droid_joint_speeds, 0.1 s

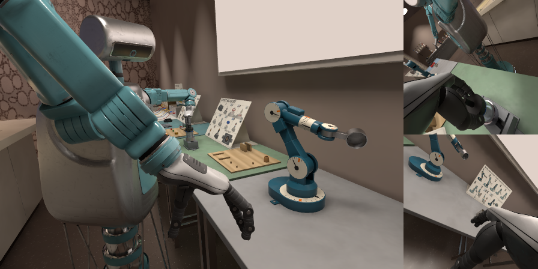R joints 15 147 -44 136 22 1 105, 347 -434 1023, 0 0 -100, 100 0 0, 96, tips 15 -12 123, 21 106 124, 4 106 125. L joints 94 98 -92 56 123 -109 -128, 236 643 972, 1 -1 -100, 1 100 -1, 43, tips 15 -16 124, 21 -75 126, 4 -74 126. Torso joints 289. Base. Camera 359 -775 1264, -3 97 -23, 100 2 -7

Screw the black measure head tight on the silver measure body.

[-0.02, 0.00, 0.02, -0.01, 0.01, 0.00, 0.01, 0.00, 0.000, 0.000, 0.000, 0.000, 0.000, 0.000, 0.000, 0.000, 0.000, -0.03, -0.11, 0.01, -0.12, -0.06, -0.11, -0.14, 0.54, 0.000, 0.028, 0.000, 0.001, -0.022, 0.001, -0.001, -0.012, 0.001, 0.000, 0.000, 0.000, 0.00]
